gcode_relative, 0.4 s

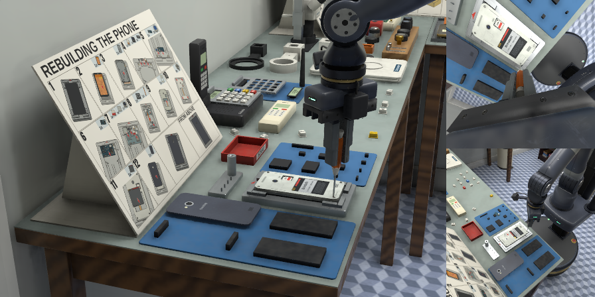R 427 60 96, 1 0 -100, -62 -79 0, 13. Base. Camera 253 1055 537, 32 -86 -39, -94 -34 -2

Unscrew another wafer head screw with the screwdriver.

G91 G1 X-0.3 Y-2.1 Z0.0 A0.1 B0.0 C48.0 S0.0
